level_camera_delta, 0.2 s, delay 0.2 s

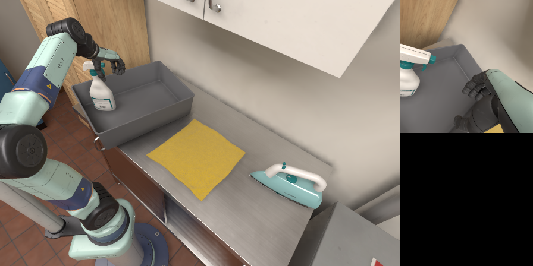R -315 511 716, 1 100 1, 45 -1 89, 45, tips 15 17 124, 21 76 126, 4 77 125, -13 77 122, -28 79 110. Camera 807, 6 76 65, 100 -8 0

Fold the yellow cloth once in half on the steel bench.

R570559430501542499501t500500500i500500500m500501500r500500500l499500500
